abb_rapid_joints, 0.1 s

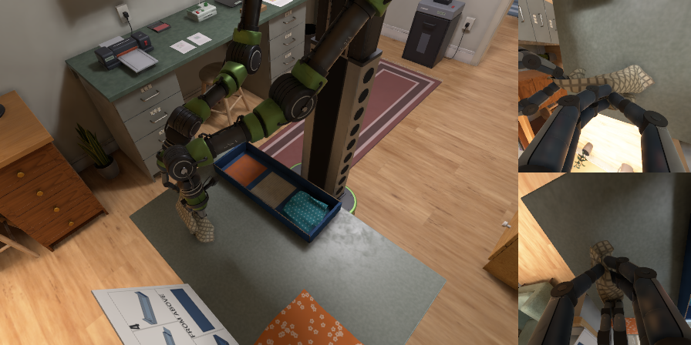R joints -20 20 73 -17 -49 -140, 658 -4 141, 13 16 -98, -98 17 -10, 0, tips 0 -7 147, 12 7 148, -12 6 148. L joints -12 37 49 -16 -89 -79, 665 92 141, -1 -43 -91, 3 90 -43, 0, tips 0 14 144, 12 1 146, -12 1 146. Torso joints 790. Base. Camera 828 678 950, -38 -52 -77, -75 65 -7
T_ROB_R: MoveAbsJ [-19.7,19.8,73.0,-17.4,-48.6,-140.5], vmax, fine, tool0;
T_ROB_R: g_MoveTo 0.0;
T_ROB_R: Set_thumb [0.0,-7.3,146.5];
T_ROB_R: Set_index [11.5,6.9,147.9];
T_ROB_R: Set_middle [-11.5,6.1,148.0];
T_ROB_L: MoveAbsJ [-11.8,36.8,49.5,-15.8,-88.9,-79.1], vmax, fine, tool0;
T_ROB_L: g_MoveTo 0.0;
T_ROB_L: Set_thumb [0.0,13.9,144.5];
T_ROB_L: Set_index [11.5,1.0,145.7];
T_ROB_L: Set_middle [-11.5,1.2,146.0];
Set_torso [789.9];
Set_base [0.0,0.0,0.0];

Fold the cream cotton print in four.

T_ROB_R: MoveAbsJ [-17.9,17.3,74.5,-16.0,-47.2,-142.5], vmax, fine, tool0;
T_ROB_R: Set_thumb [0.0,4.7,142.1];
T_ROB_R: Set_index [11.5,-2.0,144.5];
T_ROB_R: Set_middle [-11.5,-4.1,143.5];
T_ROB_L: MoveAbsJ [-13.9,36.4,47.6,-15.7,-87.2,-76.5], vmax, fine, tool0;
T_ROB_L: Set_thumb [0.0,9.4,143.1];
T_ROB_L: Set_index [11.5,5.2,143.4];
T_ROB_L: Set_middle [-11.5,6.0,143.8];
Set_base [0.0,0.2,0.0];
